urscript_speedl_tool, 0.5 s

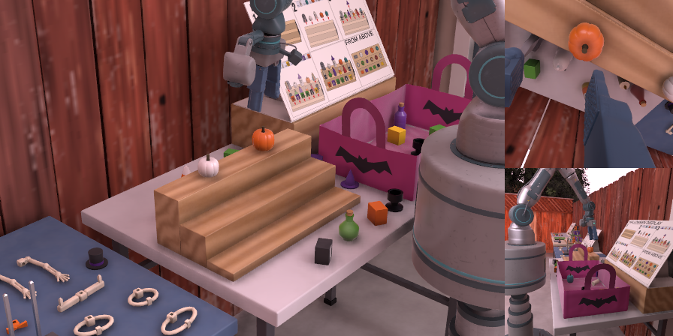R 4 619 1616, -14 99 7, -51 -1 -86, 62. Base. Camera 861, 0 43 90, 100 1 0

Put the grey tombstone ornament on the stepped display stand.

speedl(in_tool([-0.110, -0.176, 0.074, 0.05, 0.22, 0.61]), a=5)
rq_move(201)
set_base([0.000, 0.000, 0.000])
